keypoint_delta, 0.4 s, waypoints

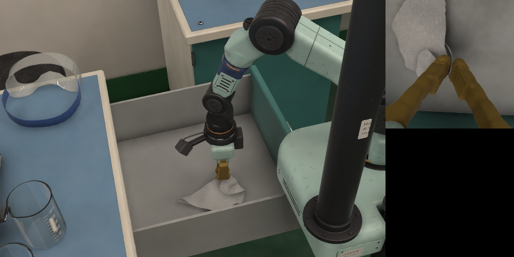R 4 846 703, 0 100 0, -6 0 100, 2. Camera 889, -5 71 70, 100 7 0

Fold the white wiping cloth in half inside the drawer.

R499489504498501503499501494
